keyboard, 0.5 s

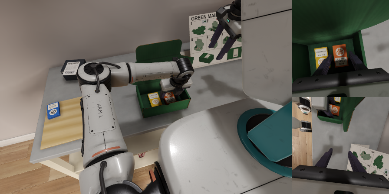R 309 397 576, -5 98 17, -24 -17 96, 66. L 105 592 471, -7 96 28, 97 0 24, 72. Base. Camera 624, -2 78 62, 100 3 0

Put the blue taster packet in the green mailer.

L> a13 r73 s8
